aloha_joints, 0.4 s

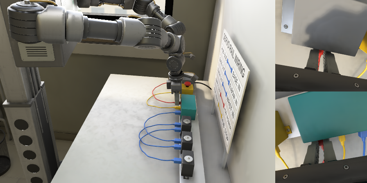R joints 82 -12 -120 50 -61 5 -13, 592 7 45, 12 -2 -99, -17 -99 0, 11. L joints 85 18 -121 66 -53 4 -47, 630 222 45, 12 -2 -99, -17 -99 0, 11. Torso joints 803. Base. Camera 362 -1008 681, 3 87 -50, 100 -3 1
[1.488, 0.308, -2.111, 1.149, -0.929, 0.071, -0.825, 0.10, 1.433, -0.210, -2.093, 0.877, -1.072, 0.086, -0.223, 0.10, 0.803, 0.000, 0.000, 0.000]

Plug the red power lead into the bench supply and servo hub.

[1.493, 0.331, -2.103, 1.201, -0.914, 0.022, -0.804, 0.00, 1.438, -0.194, -2.082, 0.929, -1.068, 0.036, -0.194, 0.00, 0.803, 0.001, 0.000, -0.001]
